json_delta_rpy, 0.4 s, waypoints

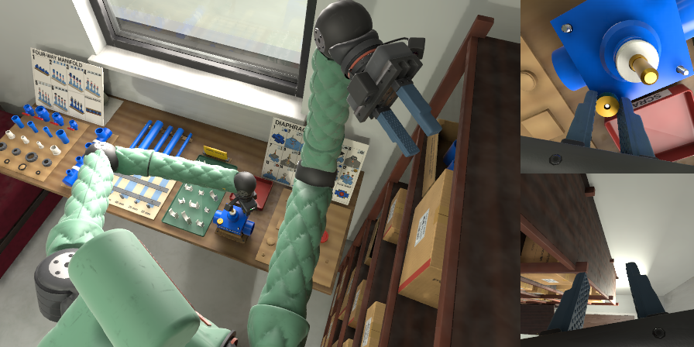R 423 -305 1091, -63 -76 -13, 4 -20 98, 40. L 662 107 114, 0 0 -100, 54 84 0, 23. Base. Camera 46 -250 1482, 49 23 -84, 44 -90 1

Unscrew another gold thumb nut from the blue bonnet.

{"right": {"position": {"x": -0.1, "y": 0.0, "z": 0.0}}, "left": {"position": {"x": -0.5, "y": -0.3, "z": 0.6}, "rotation": {"roll": 0.0, "pitch": -0.4, "yaw": 52.9}, "grip": 0.14}}
